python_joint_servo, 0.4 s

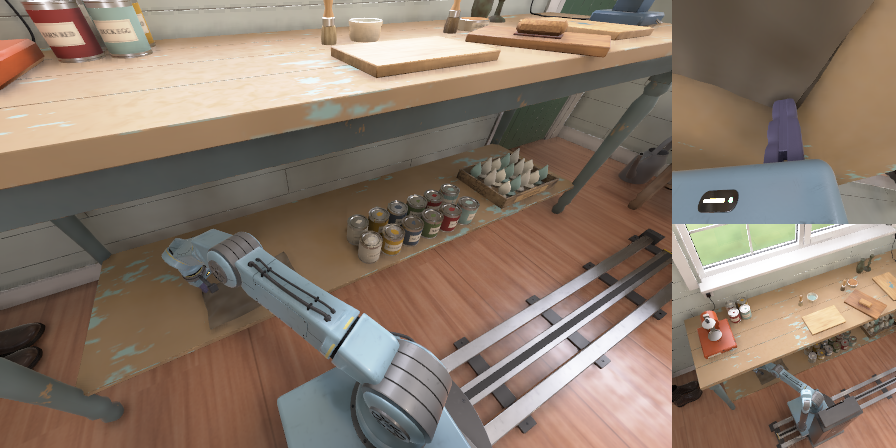R joints -28 80 10 46 -30 64 -23, 649 361 221, 0 0 -100, -67 74 0, 0. Torso joints 25. Base. Camera 14 149 1015, 64 -31 -70, -43 -90 0
arm.servo_j([-0.490, 1.396, 0.175, 0.804, -0.518, 1.124, -0.399])
arm.gripper.move(0.000)
torso.move(0.025)
base.move(0.000, 0.000, 0.000)

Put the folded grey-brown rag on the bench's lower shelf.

arm.servo_j([-0.491, 1.399, 0.175, 0.806, -0.517, 1.119, -0.395])
